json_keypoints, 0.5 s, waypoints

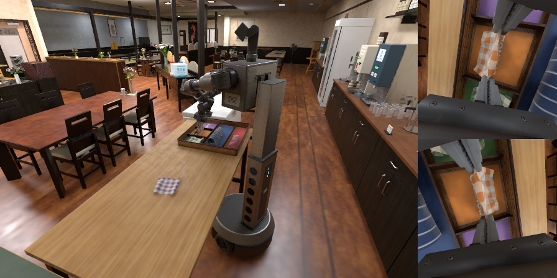R 583 -99 102, 19 21 -96, 88 39 26, 3. L 540 -2 103, 28 -1 -96, -88 -39 -25, 3. Base. Camera -712 1170 841, 62 -64 -45, -72 -69 0
{"right": {"points": [560.2, -124.6, 217.1, 572.7, -103.8, 99.0, 593.3, -94.6, 105.1]}, "left": {"points": [506.4, -1.0, 218.0, 529.8, -6.3, 99.9, 550.1, 2.7, 105.7]}, "base": [0.0, 0.0, 0.000]}

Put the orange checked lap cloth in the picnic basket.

{"right": {"points": [542.5, -132.5, 190.7, 552.3, -112.4, 72.2, 574.1, -102.7, 78.2]}, "left": {"points": [488.2, -6.9, 191.0, 508.3, -14.2, 72.2, 531.7, -3.9, 78.4]}}
